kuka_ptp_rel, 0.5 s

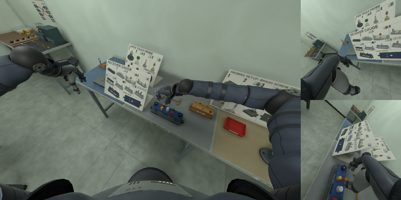R joints 80 42 -96 106 57 -46 30, 545 -83 176, 7 -2 -100, 71 70 3, 36, tips 15 21 124, 24 72 125, 7 72 125, -10 41 65, -22 39 58. L joints 79 75 -66 116 65 -78 50, 518 360 333, 0 -1 -100, -99 -17 0, 73, tips 15 -3 125, 24 -91 126, 6 -91 126, -10 -40 66, -21 -39 59. Torso joints 823. Base. Head 0 50. Camera 127 0 680, 64 0 -77, 0 -100 0

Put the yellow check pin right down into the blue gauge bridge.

R: PTP_REL {A1 6.28, A2 2.96, A3 2.12, A4 12.22, A5 2.13, A6 -8.24, A7 6.95}
R: GRIP(73.6)
R: SET_thumb({thumb_x -0.2, thumb_y -14.9, thumb_z 0.1})
R: SET_index({index_x 0.1, index_y 15.3, index_z 0.2})
R: SET_middle({middle_x 0.1, middle_y 15.1, middle_z 0.2})
R: SET_ring({ring_x 0.0, ring_y -1.1, ring_z 0.9})
R: SET_little({little_x 1.0, little_y -0.2, little_z 1.0})
L: PTP_REL {A1 0.19, A2 -0.15, A3 0.10, A4 -0.16, A5 0.15, A6 -0.26, A7 -0.12}
SET_torso({t1 -1.8})
